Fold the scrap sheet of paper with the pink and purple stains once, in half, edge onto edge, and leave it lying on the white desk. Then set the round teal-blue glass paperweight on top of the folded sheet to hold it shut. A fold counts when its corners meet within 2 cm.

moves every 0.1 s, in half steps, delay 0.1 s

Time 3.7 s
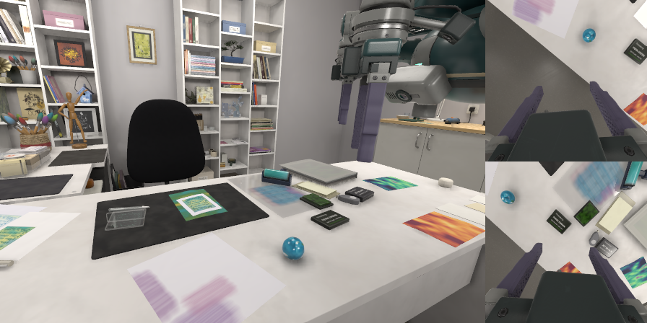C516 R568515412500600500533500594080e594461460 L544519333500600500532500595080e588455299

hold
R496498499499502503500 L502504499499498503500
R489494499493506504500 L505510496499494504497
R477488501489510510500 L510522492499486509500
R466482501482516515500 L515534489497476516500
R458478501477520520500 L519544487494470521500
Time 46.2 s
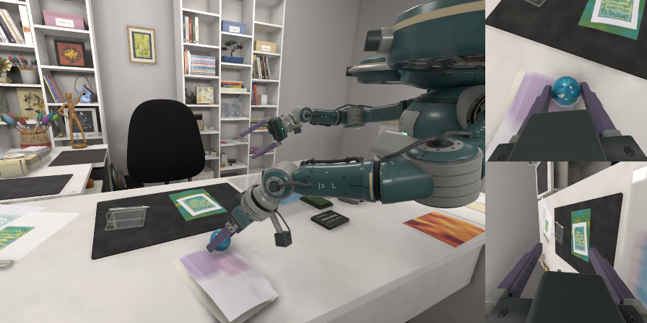C516 R506543454417547471545588513080e609518484 L488582369449579536557500582049e568522324

hold
hold
L500492500
L499484498
L499478490
L496478482
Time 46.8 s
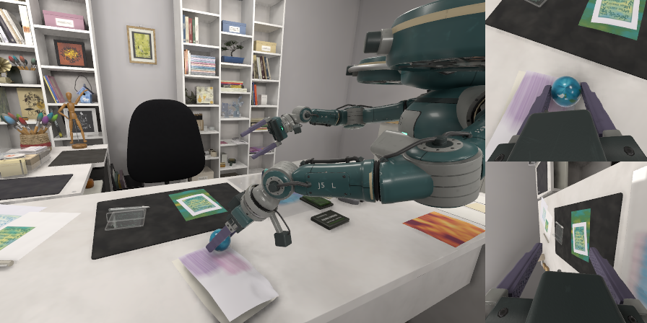C516 R506543454417547471545588513080e609518484 L488581368449579535557500582049e568521324

L495490478
L495502478
L495514485
L495518491
L497516497
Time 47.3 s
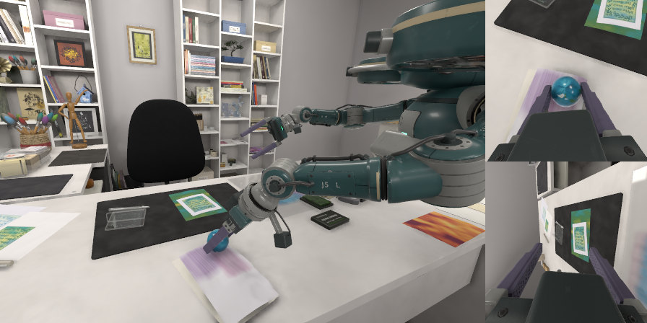C516 R506543453417547471545588513080e609518484 L487581364450579536557500582049e568522323

L497510499
hold
L499502498
hold
L500500500
hold
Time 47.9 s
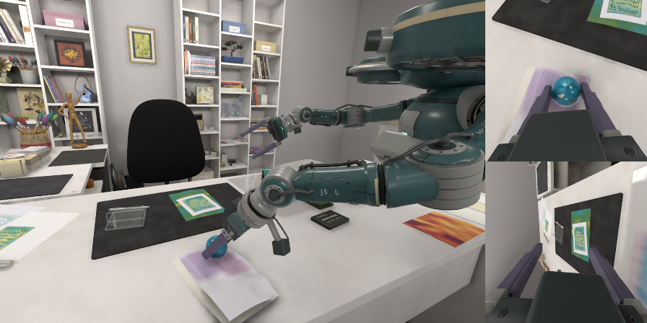C516 R506543453417547471545588513080e609518484 L487583364449579536557500582049e568523324

hold
hold
L500500500500500500517
hold
hold
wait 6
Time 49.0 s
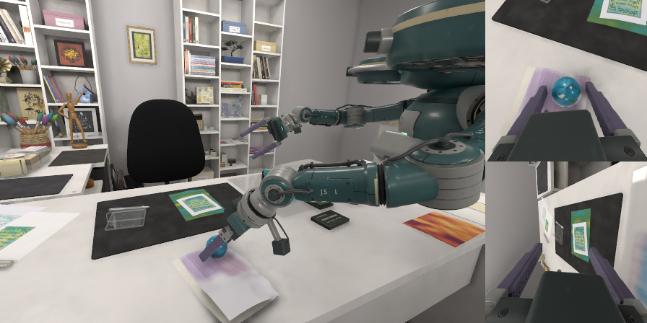C516 R505543454417547471545588513080e609518484 L487583364449579536557500582066e568523324

L501496497
L505490496498500501504
L510476492e505478477
L515466489500500500507
L522456484
L533454479499500498504
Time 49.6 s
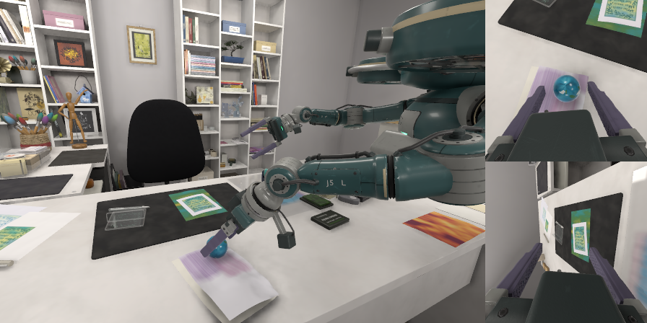C516 R505543453417547471545588513080e609518484 L490577361449579535557500582073e570518318

L543450471
L553450463500500500503
L557454462
L556458465
L545466470
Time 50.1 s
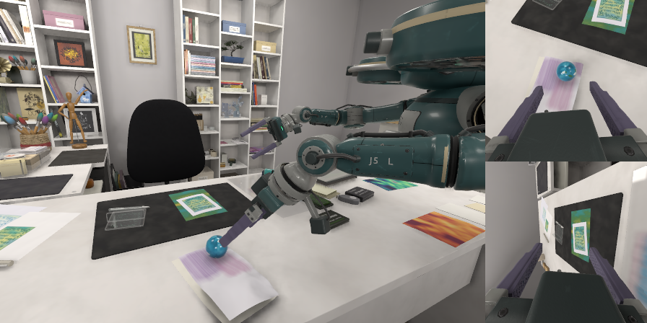C516 R506543453417547471545588513080e609518484 L502565353449579535557501582080e580511304

L533476479
L518488490
L508496497
hold
hold
